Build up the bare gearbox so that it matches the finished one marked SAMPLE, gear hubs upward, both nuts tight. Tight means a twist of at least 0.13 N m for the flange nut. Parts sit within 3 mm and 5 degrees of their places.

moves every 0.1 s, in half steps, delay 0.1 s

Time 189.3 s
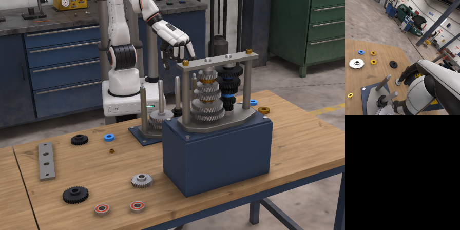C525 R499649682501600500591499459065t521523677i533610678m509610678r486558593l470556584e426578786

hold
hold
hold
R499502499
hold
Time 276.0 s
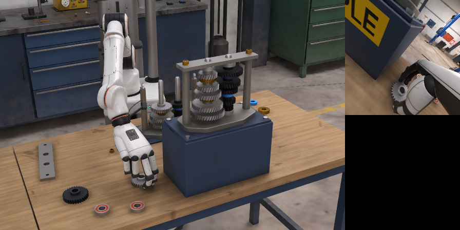C525 R467712578501600500557500418062t521522677i534605678m509607678r486557594l470555584e438610699

Rt501519497i499491498m500492497r500500496l501501498
Rt502532493i498484496m499485495l501501496
Rt503537492i498482496m499483495r500500496
Rt503538491i498480496m499481495r500500496l501501496
R499496501t503538491m500481495r500500496
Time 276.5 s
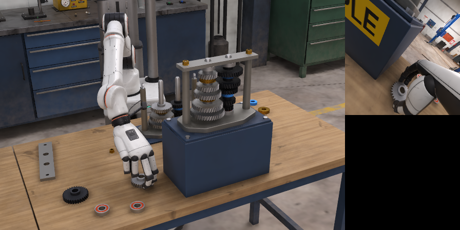C525 R467712578501600500557500418060t521524676i534604678m508606677r486557590l470556581e438610699

Rr500501496l500501497
R499492501r500501496l500500497
R500486500t503537492i497481496r500501496l500501497
R500476500t503536492i497482496m500483495r499501496l500501497
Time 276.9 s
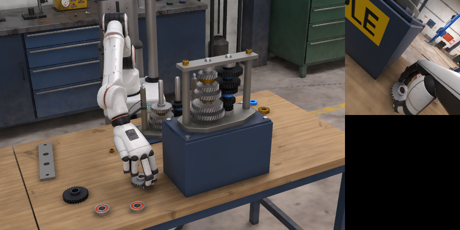C525 R467712578501600500557500418059t521524676i535604678m509605678r486558585l470558576e438610699

R500464503t503534492l500501497
R500450503t503533493i498483497m500484496r499502498l500501498
R500434503t503532494i498484497m500485496r500502498l500501499
R500422506
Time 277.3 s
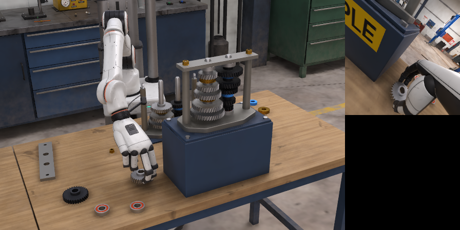C525 R467706578501600500557499418059t521524677i534604678m509605678r486559581l469559573e438607701

R499410510t502531494r500501499
R497408519t502530494i498485497
R495408527t502529494m500486496
R492410539
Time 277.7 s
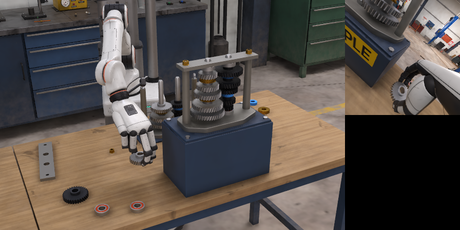C525 R467688580501600499557499418059t521524677i534604678m509605678r486561580l469560572e438601706

R489416549
R488422556501498501500
R487424560503494500500
R487426560503488500500t503530494m500485496
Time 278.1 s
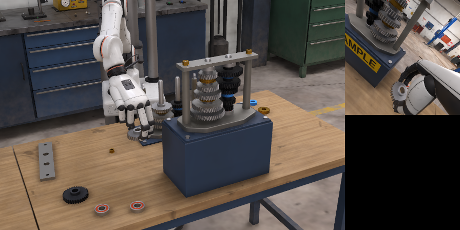C525 R465670590501600499557498418059t521524677i535604678m509605678r486561580l469560572e437592718

R488428562501486501500
R494432567503484500500
R501442578503482500500
R507456583504482501500
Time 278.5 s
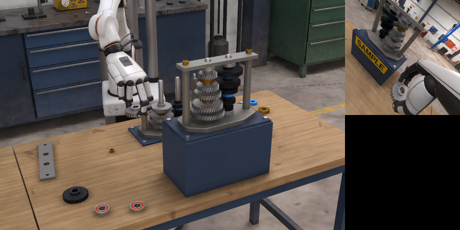C525 R463656603501600498565498424059t521524677i535604678m509605678r486561580l469560572e435585730

R514470590504482501500
R520482592503480500500
R526490592503478500500
R527492590503478500500
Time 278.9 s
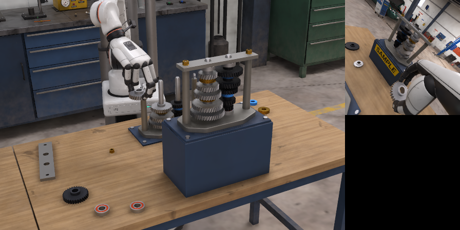C525 R466649622500600498575499433059t521524677i535604678m509605678r486561580l469560572e435579745

R527494590503480500500
R527494590503482500500
R528494592504482501500
R527492590504482501500
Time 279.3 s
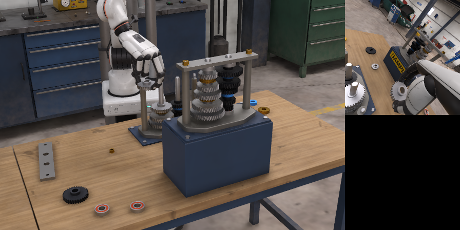C525 R472648641500600498584499445059t521524677i535604678m509605678r486561580l469560572e435576759

R526494592504482498500
R527496588504484498500
R524498582503488500500
R520504571503492500500
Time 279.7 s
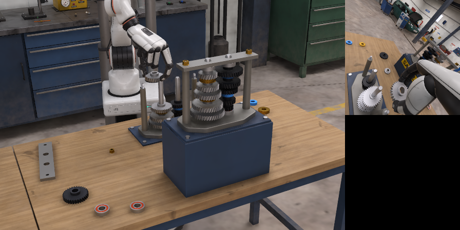C525 R478647660500600499590499456059t521524677i535604678m509605678r486561580l469560572e433576774

R515512556
R511520536
R505522518
R502518507
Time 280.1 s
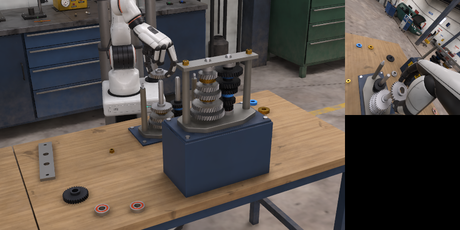C525 R482650672500600499591500459059t522524677i535604678m509605678r486561580l469560572e431577783

R500506503
hold
R499496501
hold
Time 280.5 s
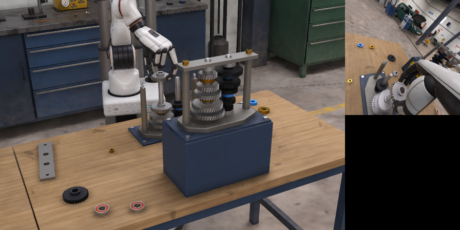C525 R483653673500600500591500459059t522524677i535604678m509605678r486561580l469560572e431577784

hold
hold
hold
R497498500
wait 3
R500498500500498500500
R500502500
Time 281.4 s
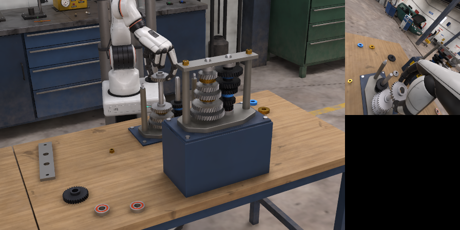C525 R482653673500600500591500459059t522524677i535604678m509605678r486561580l469560572e431577783

R500504500
R499506501
R499506501
R499506501
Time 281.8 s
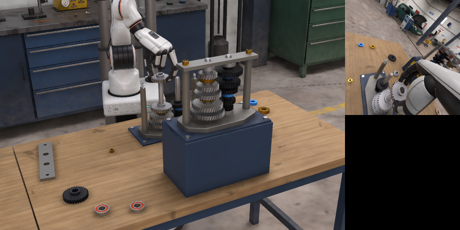C525 R483655673500600500592500460059t522524677i535604678m509605678r486561580l469560572e431577783

R497506500
R497506500
R499506501
R499506501
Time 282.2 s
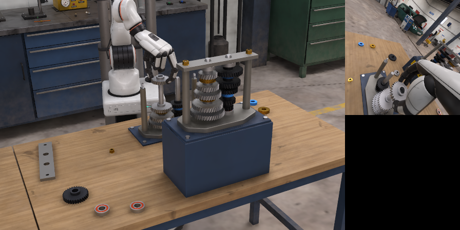C525 R482657673500600500592500460059t522524677i535604678m509605678r486561580l469560572e431577782

R499506501
R499506501
R499506501
R499506501
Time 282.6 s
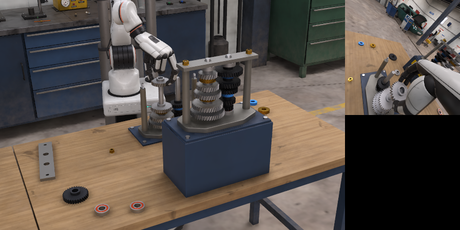C525 R483659673500600500592500460059t522524677i535604678m509605678r486561580l469560572e431577782

R499506501
R499508501
R499508501
R499508501t501529494i497484497
